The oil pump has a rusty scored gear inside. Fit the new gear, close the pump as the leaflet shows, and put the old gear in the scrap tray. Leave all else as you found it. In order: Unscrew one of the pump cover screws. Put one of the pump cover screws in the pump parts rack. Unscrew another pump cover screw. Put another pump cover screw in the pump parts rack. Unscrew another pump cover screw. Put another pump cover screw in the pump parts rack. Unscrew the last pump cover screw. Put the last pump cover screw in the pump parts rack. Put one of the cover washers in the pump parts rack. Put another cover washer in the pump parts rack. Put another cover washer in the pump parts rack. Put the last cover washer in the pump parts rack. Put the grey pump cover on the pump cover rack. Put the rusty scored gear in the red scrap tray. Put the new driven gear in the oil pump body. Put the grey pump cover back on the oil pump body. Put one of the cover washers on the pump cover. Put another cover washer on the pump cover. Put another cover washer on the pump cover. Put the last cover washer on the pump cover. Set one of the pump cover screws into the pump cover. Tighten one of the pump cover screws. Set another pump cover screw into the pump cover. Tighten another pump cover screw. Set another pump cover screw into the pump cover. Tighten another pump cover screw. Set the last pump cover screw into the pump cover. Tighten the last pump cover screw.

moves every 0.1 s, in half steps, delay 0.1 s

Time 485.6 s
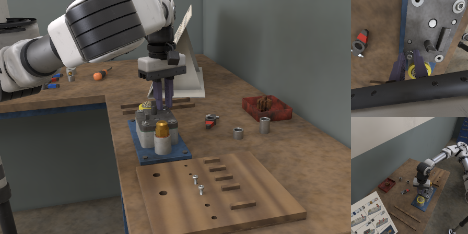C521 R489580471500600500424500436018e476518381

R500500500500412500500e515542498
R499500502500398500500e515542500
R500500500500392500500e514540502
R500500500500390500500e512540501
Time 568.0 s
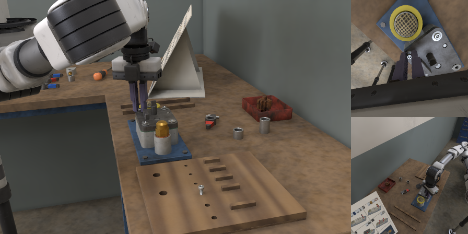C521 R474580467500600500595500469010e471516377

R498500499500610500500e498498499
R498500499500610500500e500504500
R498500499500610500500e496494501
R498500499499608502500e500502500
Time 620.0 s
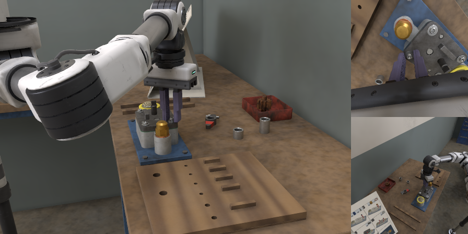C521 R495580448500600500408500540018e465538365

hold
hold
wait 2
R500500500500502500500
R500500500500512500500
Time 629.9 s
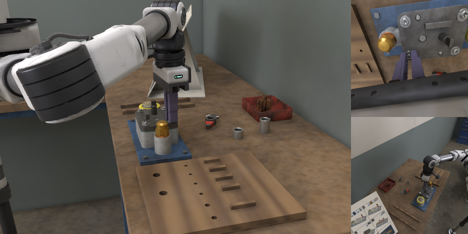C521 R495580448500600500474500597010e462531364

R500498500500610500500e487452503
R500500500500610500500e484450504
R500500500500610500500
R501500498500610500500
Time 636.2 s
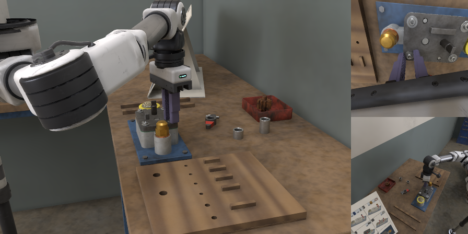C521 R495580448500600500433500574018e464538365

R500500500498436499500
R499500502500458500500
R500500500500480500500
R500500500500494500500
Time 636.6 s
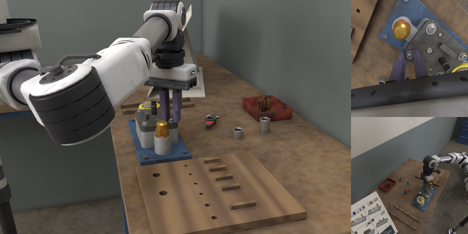C521 R495580449500600500410500543018e465540365

hold
R500500500
R500500500500500500482
hold
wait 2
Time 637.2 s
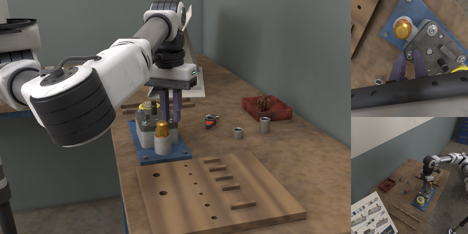C521 R495580449500600500408500540015e465541365

hold
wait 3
R498500499500502500500
R500500500500512500500
R500500500500524500500
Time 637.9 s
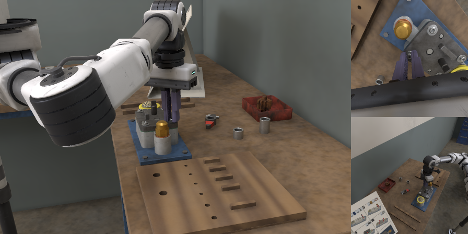C521 R495580449500600500409500542010e465541365

R500500500500546500500
R500500500500568500500
R500500500500588500500
R500500500500600500500
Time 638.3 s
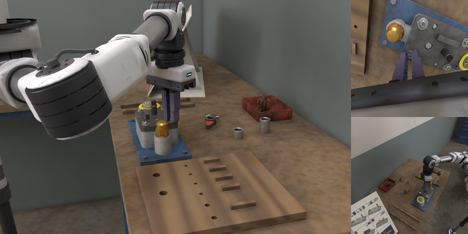C521 R495580448500600500432500573010e464538365

R500500500500608500500
R500500500500610500500e488456499
R500500500500610500500e487454501
R500500500500608500500e487458503
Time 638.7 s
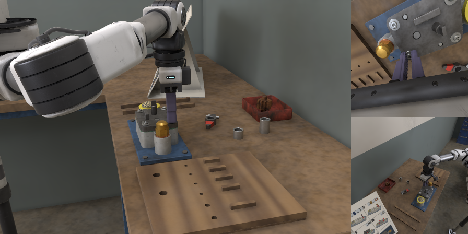C521 R495580448500600500504500600010e462530365

R500500500500608500500e487460503
R500500500500610500500e486458504
R500500500500610500500
R500500500500610500500
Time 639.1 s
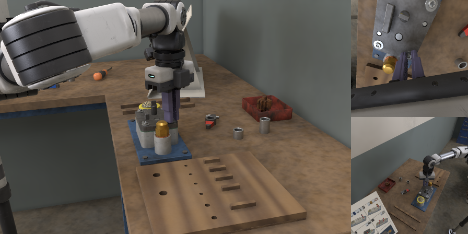C521 R494580448500600500574500567010e460521365

R500500500500610500500e495486503
R500500500500610500500e499496502
R500500500500608500500e504510499
R500500500500608500500e500500500
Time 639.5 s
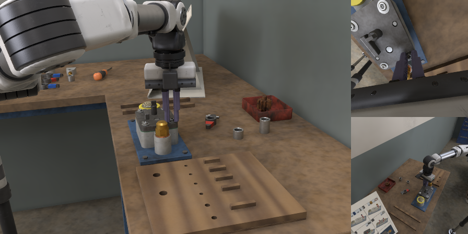C521 R494580448500600500599500484010e458517366

R500500500500610500500e500500500
R501500498500610500500e500498500
R501500498500610500500e502506499
R501500498500610500500e500504500
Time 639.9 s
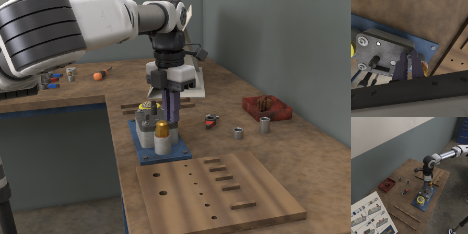C521 R494580449500600500565500424010e458517366

R500500500500610500500e498494501
R500500500500610500500e500500500
R500500500500610500500e498492501
R498502499500608500500e500504500
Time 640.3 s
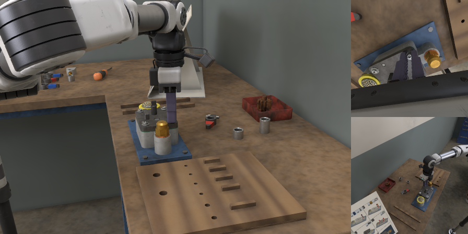C521 R494580449500600500491500400010e458517366

R498502499500608500500e500498500
R500502500500608500500e504510499
R500502500500600500500e502504501
R500502500500586500500e495490503
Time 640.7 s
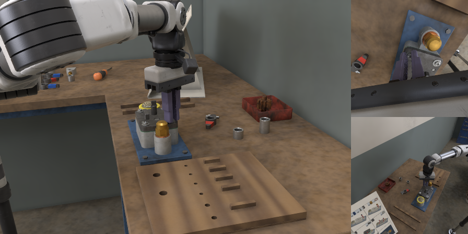C521 R495580449500600500418500443010e458517366

R498502499500562500500
R498502499500542500500
R498502499500522500500
hold
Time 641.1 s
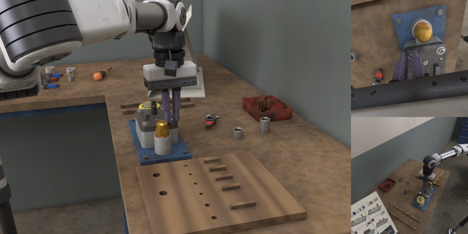C521 R495580449500600500404500473010e457514366

hold
R500502500500500500514
R500502500500500500508
hold
R498502499499498502500
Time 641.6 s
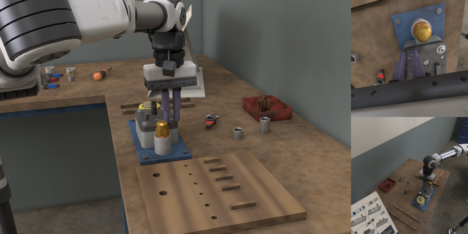C521 R495580449501600500403501474018e457514367

hold
hold
R500500500500498500500
R500500500500488500500
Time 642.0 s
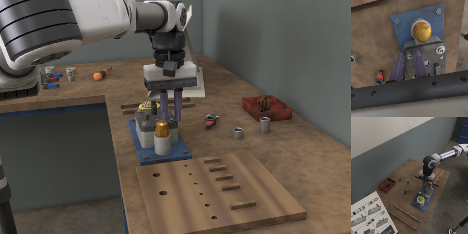C521 R495580449500600500404500474018e457514367

R502498501500476500500
R502498501500454500500
R500500500500432500500
R500500500500412500500
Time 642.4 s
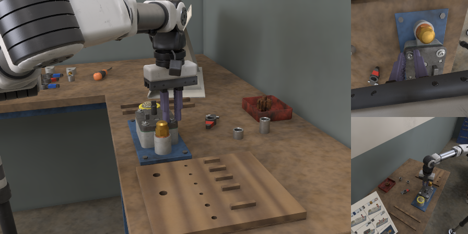C521 R495580449500600500413500450018e458517366

R500500500500398500500e515546492
R498502499500392500500
R498502499500392500500
R498500501500392500500
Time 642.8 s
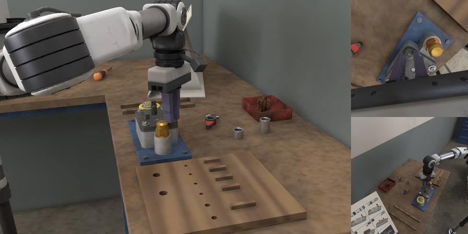C521 R494580449500600500469500405018e461526365

R499500502500390500500
R502500501500390500500
R502500501500390500500
R500500500500390500500e504518499
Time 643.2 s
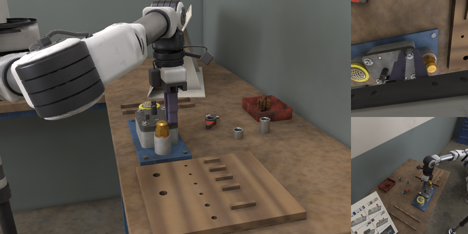C521 R494580449500600500538500407018e463532365

R500500500500392500500e500502500
R501500498500392500500e502508501
R500500500500390500500e498494499
R500502500500390500500e498494499
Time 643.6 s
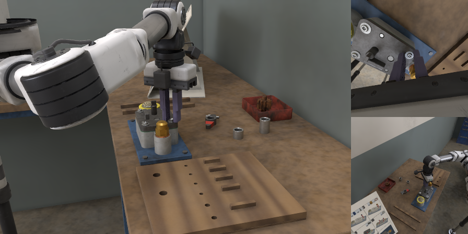C521 R494580448500600500596500472018e464535365

R498502499500392500500
R500500500500392500500e500500500
R500500500500390500500e498494499
R500500500500390500500e500502500
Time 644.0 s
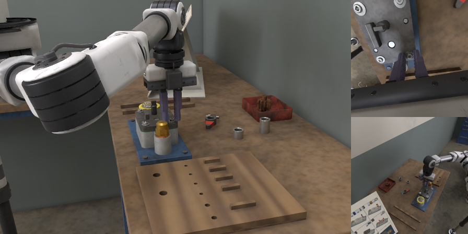C521 R494580448500600500592500540018e464535365

R500500500500390500500e498494499
R501500498500390500500
R499502498500392500500e502510501
R500502500500392500500e498494499
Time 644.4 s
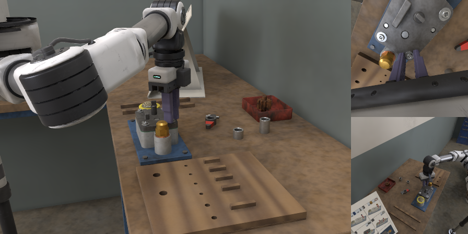C521 R494580448500600500525500597018e463536364

R499502502500390500500e499496502
R500502500498390499500
R501502498500392500500
R502500501500402500500
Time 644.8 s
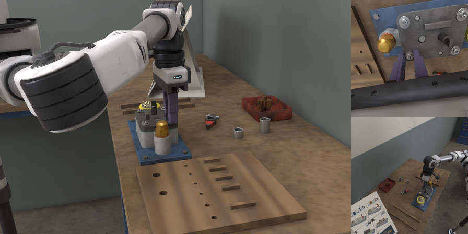C521 R494580448500600500457500590018e464536365

R502498501500416500500
R502498501498438499500
R500500500498458499500
R500500500500478500500
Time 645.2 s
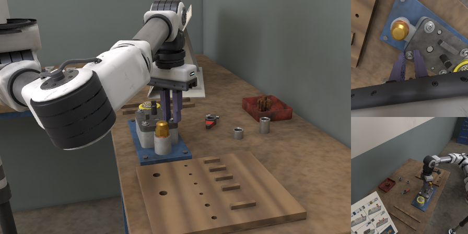C521 R495580448500600500413500549018e465542365

R500500500
hold
hold
R500500500500500500482
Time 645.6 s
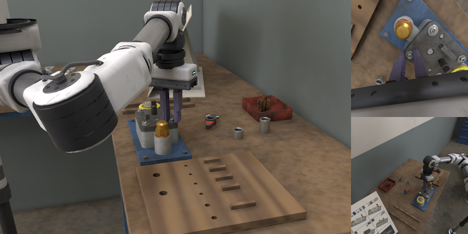C521 R495580448500600500408500540018e466543365

hold
hold
hold
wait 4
R500500500500506500500
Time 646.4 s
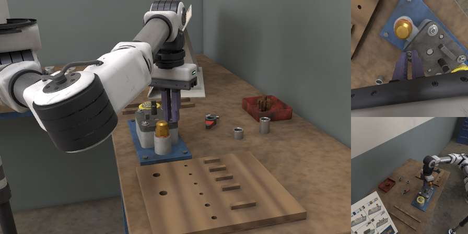C521 R495580449500600500408500540010e466543365

R501500498500518500500e493482496
R501500498500536500500e485452494
R501500498500556500500e485446496
R501500498500578500500e488456499
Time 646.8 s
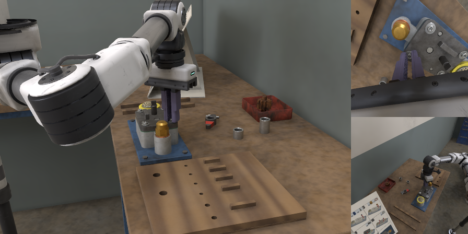C521 R495580448500600500417500556010e464536364

R501500498500596500500
R501502498500608500500
R501502498500610500500
R501502498500610500500
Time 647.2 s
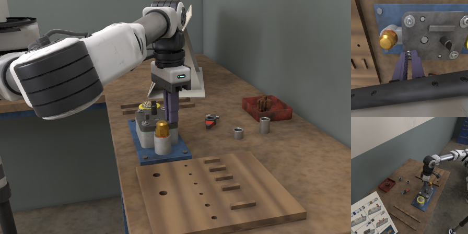C521 R495580448500600500464500593010e462530364

R501502498500610500500
R501502498500612500500e491472504
R501502498500612500500e491472504
R501502498500612500500
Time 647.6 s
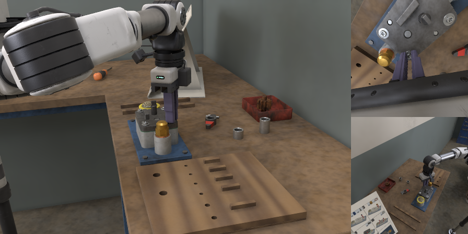C521 R494580448500600500550500586010e459522365

R500502500500610500500
R500502500500610500500e492472506
R500502500500610500500e502500501
R500502500500610500500e502504501
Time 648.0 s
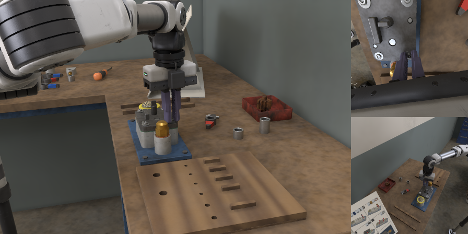C521 R494580448500600500594500533010e458516366

R500502500500610500500e504510499
R500500500500610500500e500502500
R500500500500610500500e499498502
R500500500500610500500e499500502
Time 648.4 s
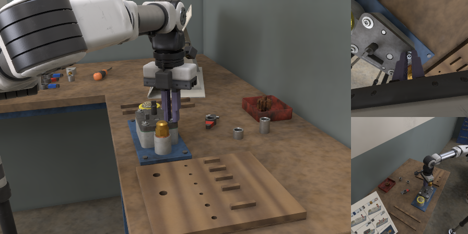C521 R494580449500600500584500447010e458517366

R500500500500608500500e502504501
R499500502500608500500e502504499
R499502502500610500500e499492502
R500502500500610500500e502502501
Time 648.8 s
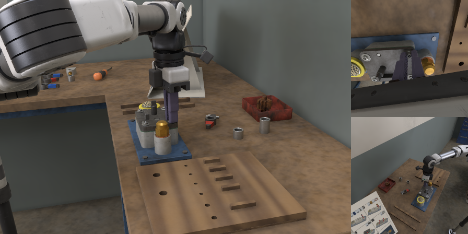C521 R494580449500600500531500405010e458518366

R500500500500610500500e498494501
R502500501500610500500e500502500
R500500500500610500500e500498500
R500502500500604500500e498494499
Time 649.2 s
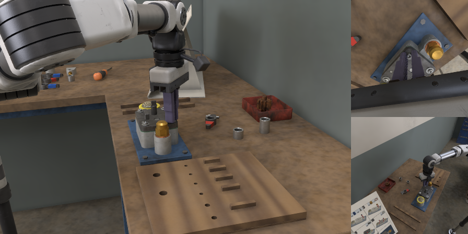C521 R494580449500600500453500412010e458517366

R500502500500594500500e502504499
R500502500500576500500e501506498
R500502500500554500500e498494501
R500502500500532500500
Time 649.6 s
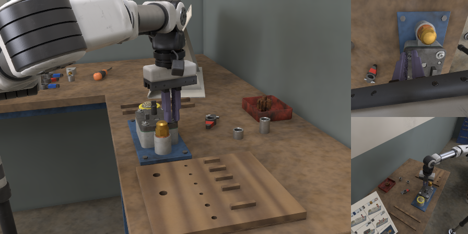C521 R495580449500600500408500460010e458517366

hold
hold
hold
R500500500
hold
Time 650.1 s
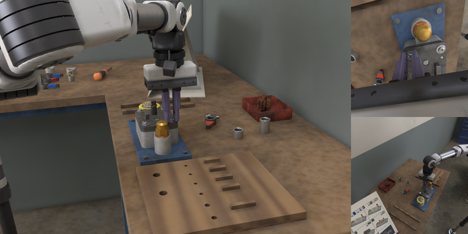C521 R495580449500600500404500474010e458516366

R500498500
R500496500
hold
hold
R500496500500500500515
R500496500500500500510
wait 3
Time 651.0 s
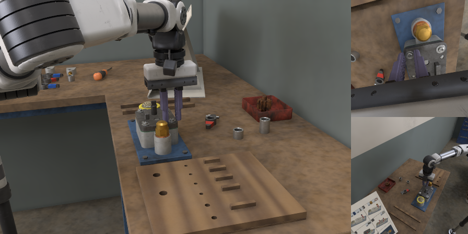C521 R495580449500600500404500474020e457515366

hold
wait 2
R498494499500500500540
R498484499
R500468500
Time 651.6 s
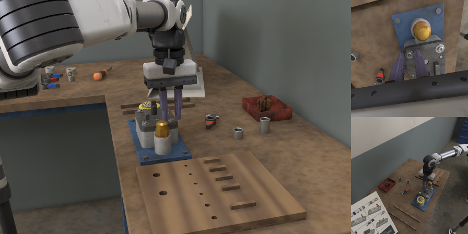C521 R494578449500600500404500474020e457515366

R500456500
R499442496
R496430491
R491420481e471480492
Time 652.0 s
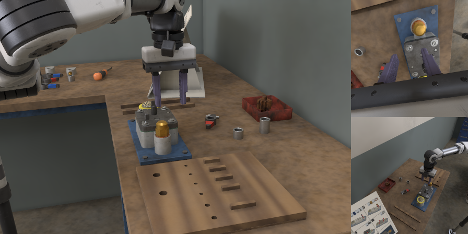C521 R494566448500600500404500474059e454510367

R483418470e464484488
R477418462e459492482
R474422459e466504482
R476432460e469504483
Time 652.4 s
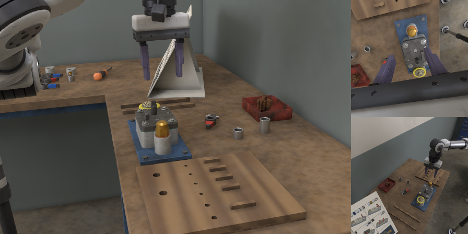C521 R490551442501600500404501474060e448508364

R479442465e470496488
R483454472e475494493
R487466480
R492478485
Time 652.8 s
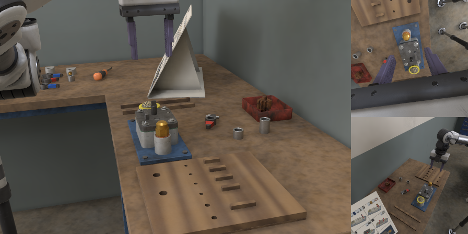C521 R486539435500600500404501474060e441508361

R494486490
hold
hold
hold
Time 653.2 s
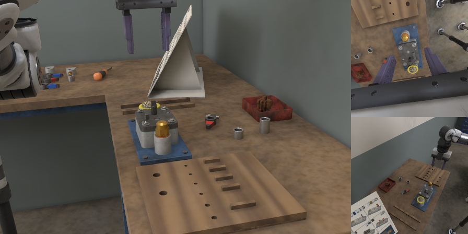C521 R485537433500600500404500474060e439508361

hold
hold
hold
hold
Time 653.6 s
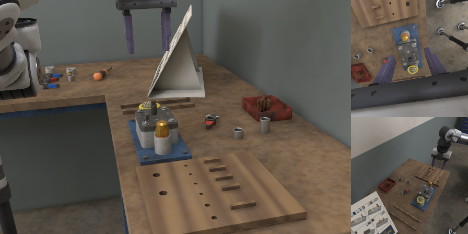C521 R485537433500600500404500474060e439508361

hold
hold
hold
hold
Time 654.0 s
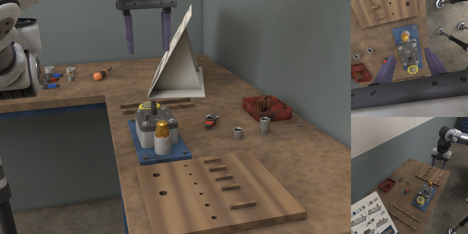C521 R485537433500600500404500474060e439508361

done
